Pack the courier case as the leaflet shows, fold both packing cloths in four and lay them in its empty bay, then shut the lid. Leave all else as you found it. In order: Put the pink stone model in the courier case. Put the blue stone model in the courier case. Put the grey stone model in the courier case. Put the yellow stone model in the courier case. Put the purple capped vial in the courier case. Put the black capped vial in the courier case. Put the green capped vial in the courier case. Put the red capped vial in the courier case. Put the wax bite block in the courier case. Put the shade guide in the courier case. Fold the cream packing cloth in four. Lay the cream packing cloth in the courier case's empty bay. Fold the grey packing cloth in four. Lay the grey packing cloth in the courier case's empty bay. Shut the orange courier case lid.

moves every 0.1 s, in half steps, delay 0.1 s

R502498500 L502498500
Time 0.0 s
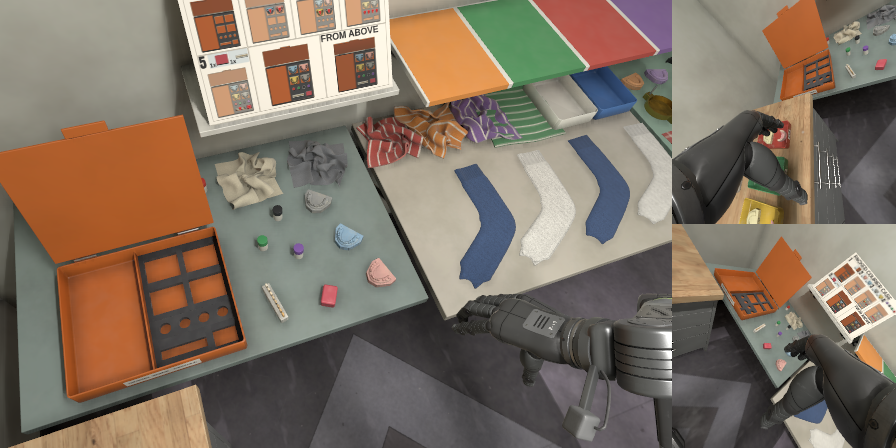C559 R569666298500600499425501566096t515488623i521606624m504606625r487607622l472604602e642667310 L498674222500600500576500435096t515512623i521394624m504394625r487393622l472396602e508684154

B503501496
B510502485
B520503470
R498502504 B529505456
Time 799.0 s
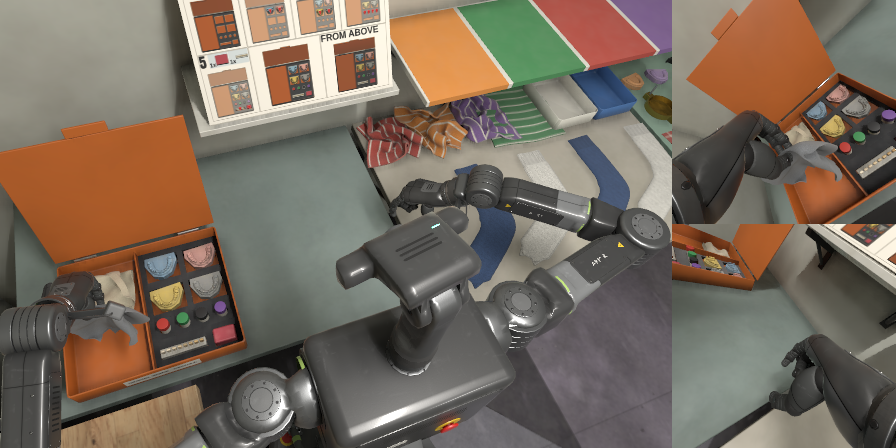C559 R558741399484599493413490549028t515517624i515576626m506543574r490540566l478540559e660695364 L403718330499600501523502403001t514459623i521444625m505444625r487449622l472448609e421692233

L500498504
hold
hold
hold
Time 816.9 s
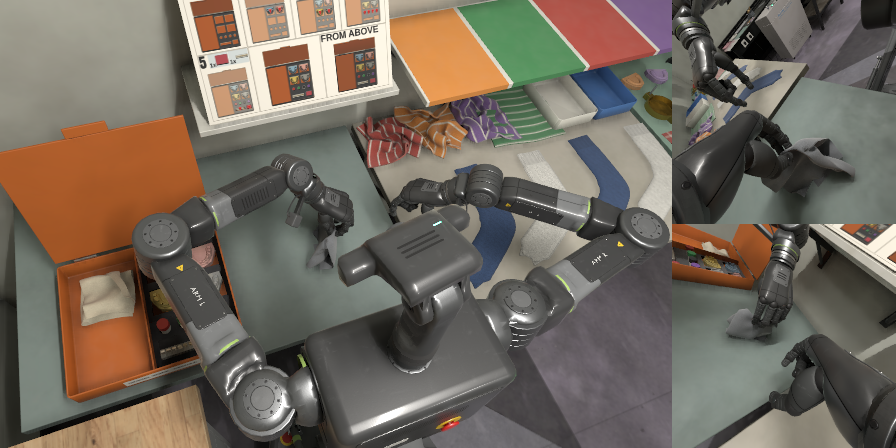C559 R558741400484599493413490549028t515517624i515576626m506543574r490540566l478540559e660695364 L515751395499600501400499508000t516459623i521444625m504444625r487449622l472448609e436692349

hold
hold
L485480491500496500500
L471462484500492500500
L465452482502490500500e468468472
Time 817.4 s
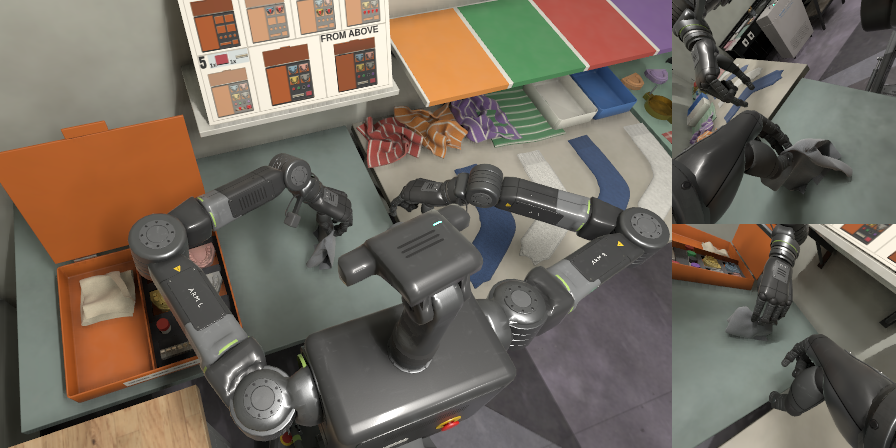C559 R559741400484598493413490549028t515517624i515576626m506543574r490540566l478540559e660695364 L513748394499600501400499506000t516459623i521444625m504444625r487449622l472448609e434691348

L465454482500492500500e470466470
L467454482500492500500
L467454482500490500500
L461462481500490500500
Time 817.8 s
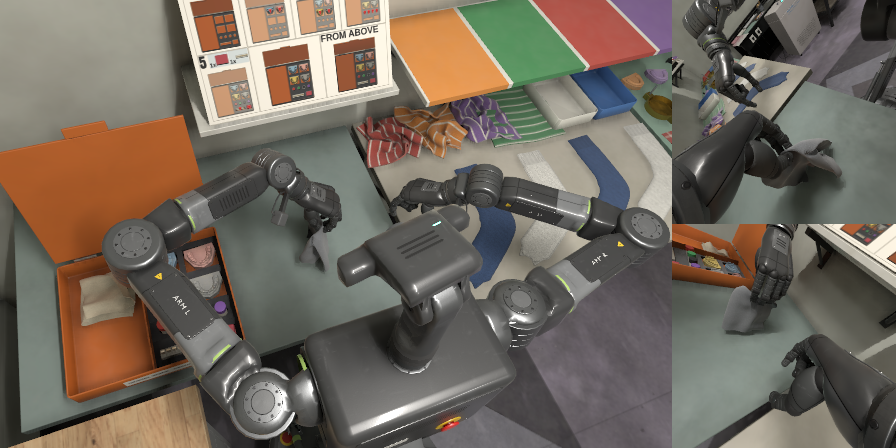C559 R558741400484599493413490549028t515517624i515576626m506543574r490540566l478540559e660695364 L506739390499600501400499499000t516459623i521444625m504444625r487449622l472448609e428684341

L453468479500488500500
L446480474498486500500
L440488470500484500500e460490443
L438492468500484500500
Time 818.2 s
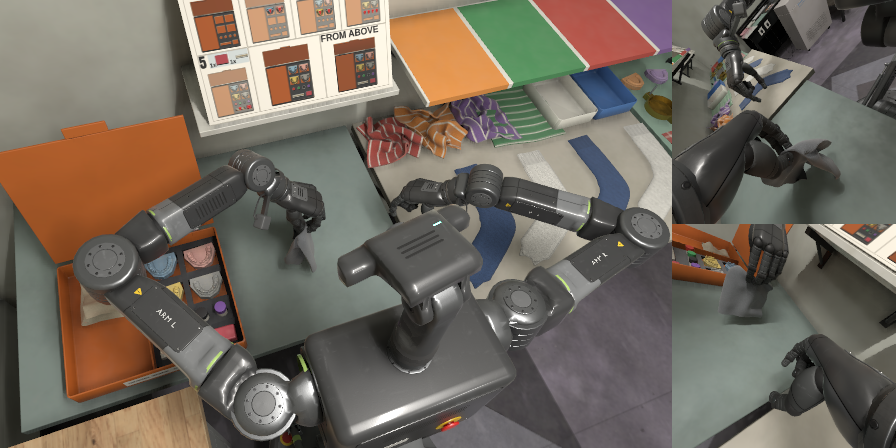C559 R558741400484598493413490549028t515517624i515576626m506543574r490540566l478540559e660695364 L496734386499600501401499490000t516459623i521444625m504444625r487449622l472448609e420682332

L440492468500484500500
L440492468500484500500
L440492468500484500500
L446502472498486500500
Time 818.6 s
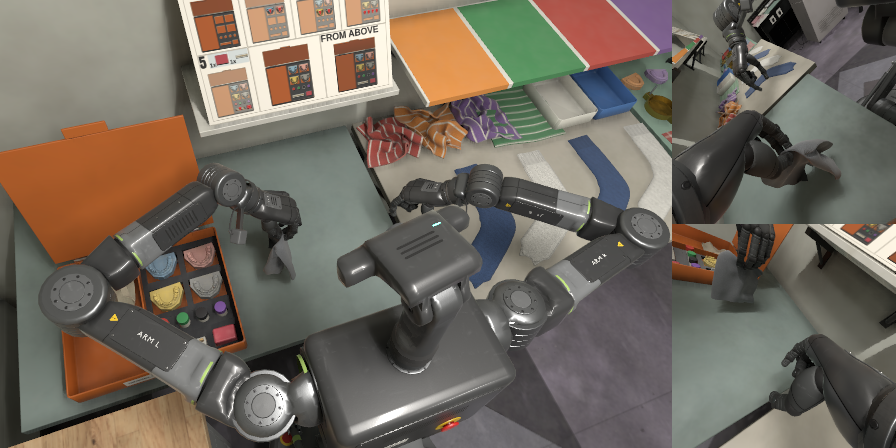C559 R558741400484599493413490549028t515517624i515576626m506543574r490540566l478540559e660695364 L483732379499600501403500478000t516459623i521444625m504444625r487449622l472448609e412681318

L455512479498488500500e483504457
L471520484500490500500
L485524489500492500500
L504528496
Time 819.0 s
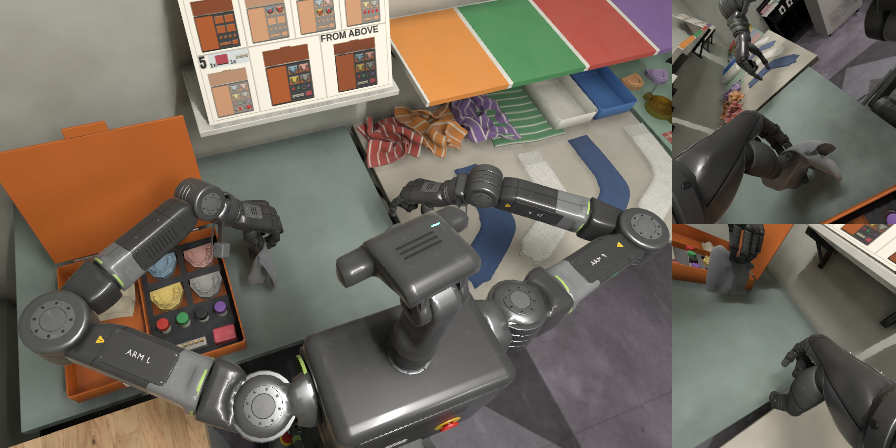C559 R558741400484599493413490549028t515517624i515576626m506543574r490540566l478540559e660695364 L475735375500600501405500469000t516459623i521444625m504444625r487449622l472448609e408683308

L524530506
L537532511
L543530515
L545528515
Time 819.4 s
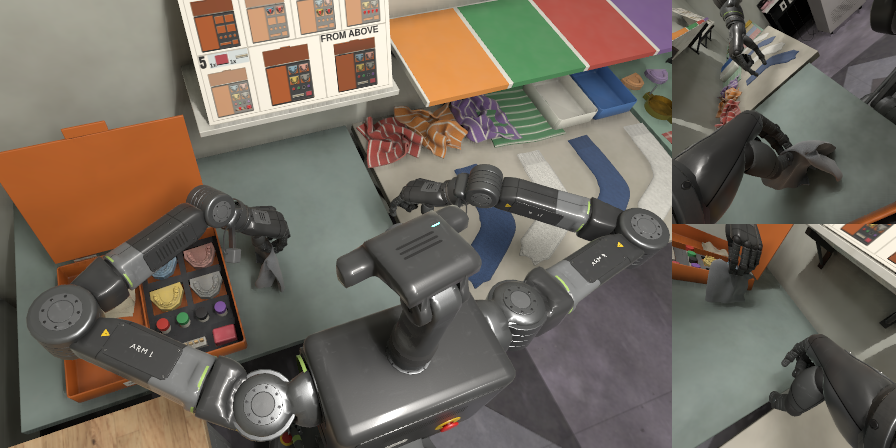C559 R558741400484599493413490549028t515517624i515576626m506543574r490540566l478540559e660695364 L481742376500600500405500468000t516459623i521444625m504444625r487449622l472448609e408685311

L543526515e519498541
L545526515
L545526515
L545528515
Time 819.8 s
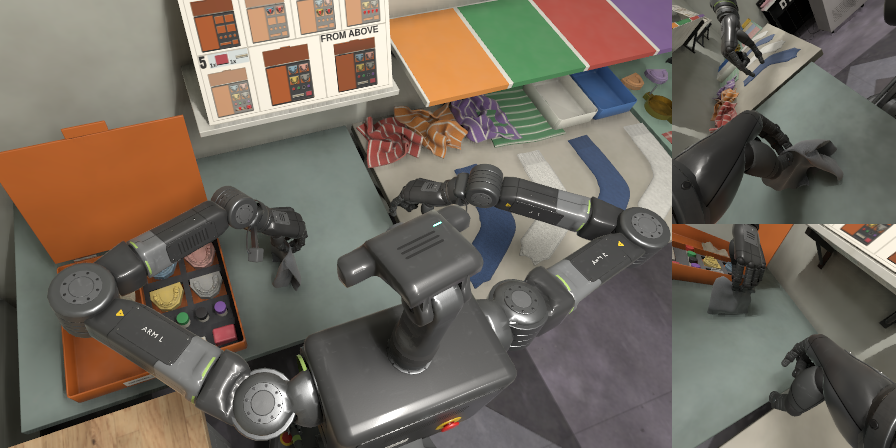C559 R558741400484599493413490549028t515517624i515576626m506543574r490540566l478540559e660695364 L490748380499600500405500468000t516459623i521444625m504444625r487449622l472448609e413685320

L545528515
L547530513
L547530513e527504542
L545528513
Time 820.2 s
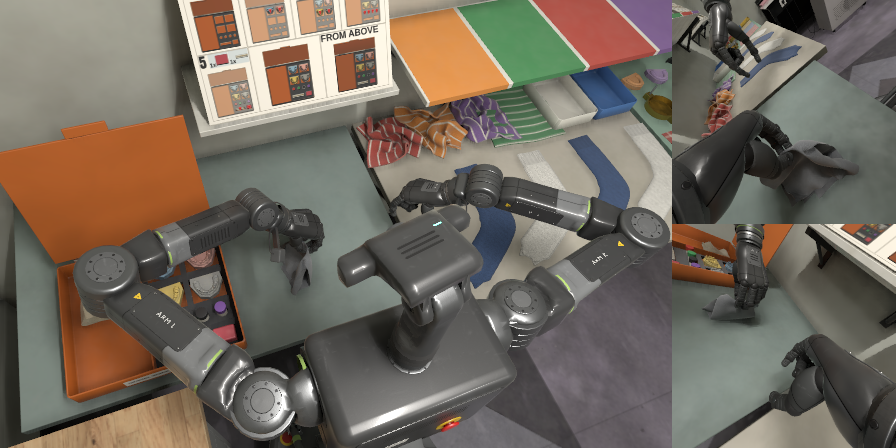C559 R558741400484599493413490549028t515517624i515576626m506543574r490540566l478540559e660695364 L500755383499600500405499468000t516459623i521444625m504444625r487449622l472448609e418688330

L541524513
L537520513
L535520512
L535520510
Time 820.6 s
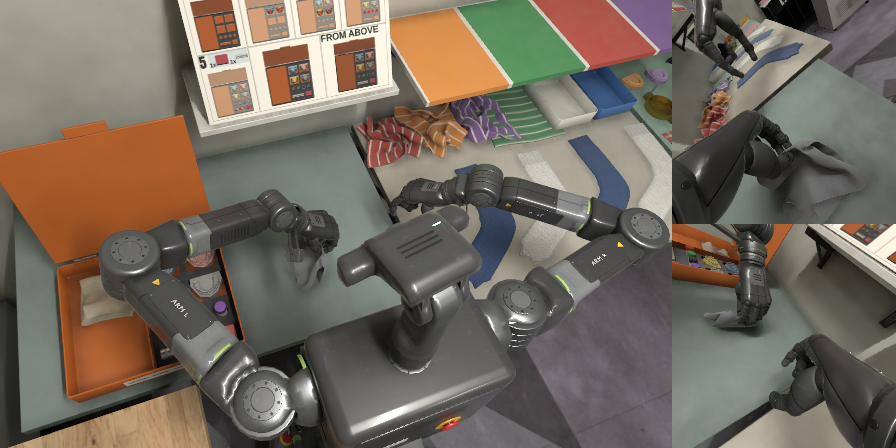C559 R558741400484599493413490549028t515517624i515576626m506543574r490540566l478540559e660695364 L509760387499600500405500468000t516459623i521444625m504444625r487449622l472448609e424690338

L535520510
L534518508e528504526
L528516508
L522512507502500500500
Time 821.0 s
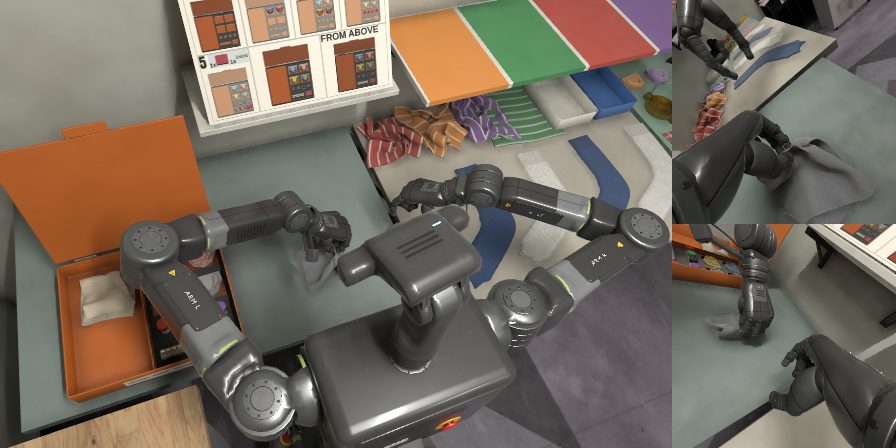C559 R558741400484599493413490549028t515517624i515576626m506543574r490540566l478540559e660695364 L517765389499600500405499468000t516459623i521444625m504444625r487449622l472448609e430692344

L516512505
L508506503
L502500498
hold
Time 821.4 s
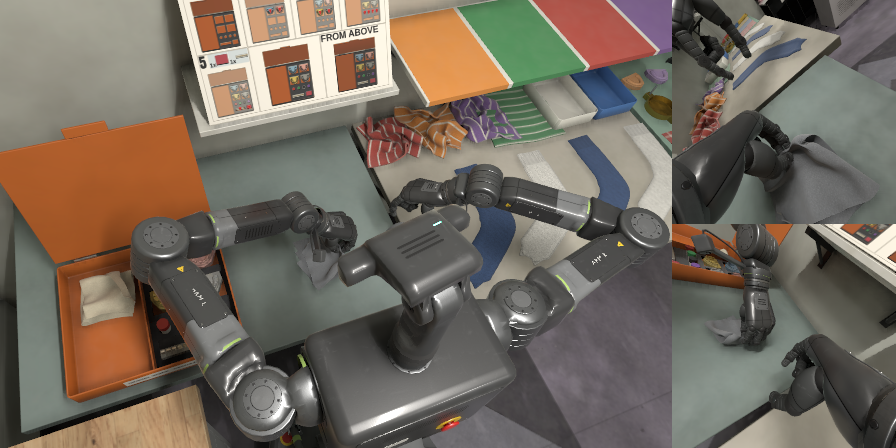C559 R558741400484599493413490549028t515517624i515576626m506543574r490540566l478540559e660695364 L520767391499600501405499468000t516459623i521444625m504444625r487449622l472448609e434693347

hold
Lt501486495i499510497l500499500
Lt501494497i499503498m500499499r500494501l499494501
Lt500510500i500491500m499488500r500488500l499486501
Lt499521501i500482500m499482500r500476501l500480501
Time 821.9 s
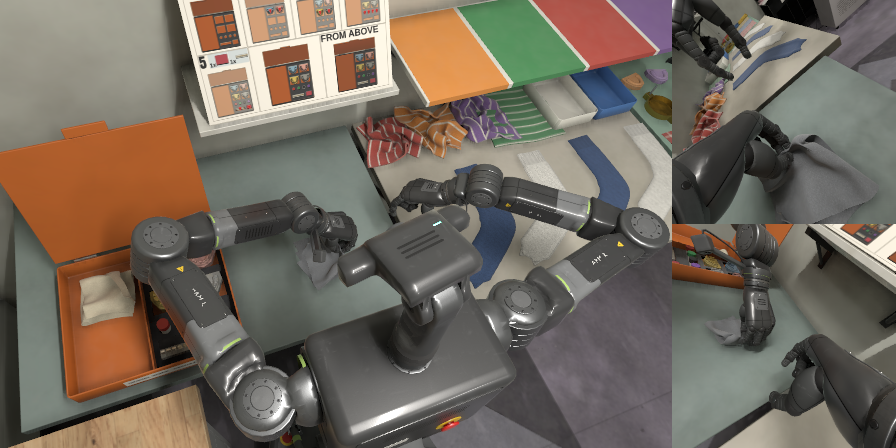C559 R558741400484599493413490549028t515517624i515576626m506543574r490540566l478540559e660695364 L520767391499600501405500468001t516459623i521444625m504443625r487447622l472445610e434693347

Lt499524502i500480501m500483501r501482500
Lt499516501i500487500r501487499
Lt500506500i500496500r500495499l501493499
Lm500499500
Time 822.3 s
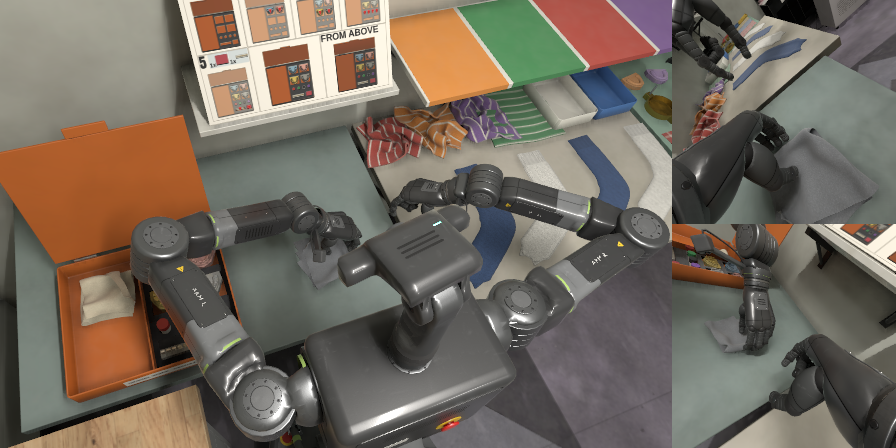C559 R558741400484599493413490549028t515517624i515576626m506543574r490540566l478540559e660695364 L520767391499600501405500468042t515482624i521424625m504425625r488426622l472427610e434693347

hold
hold
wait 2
L498486498
L496472498
